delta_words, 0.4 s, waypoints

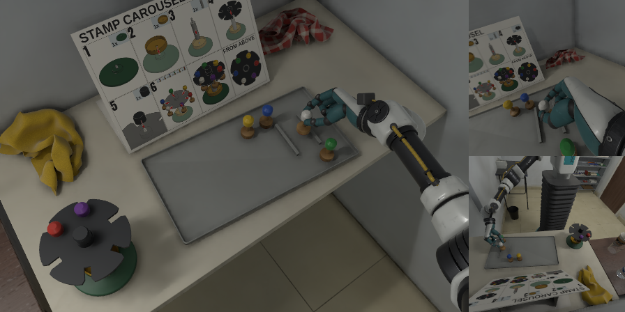R 185 796 594, -76 64 4, 5 0 100, 9, tips 15 30 124, 15 65 125, 6 44 65, -10 41 57, -22 41 52. Base. Camera 885, 1 85 52, 100 -2 0

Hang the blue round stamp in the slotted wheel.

R left 22 up 4 near 15 ccw 2 close 9t502515496i503484495m500501497r499502498l500501499 B500500500
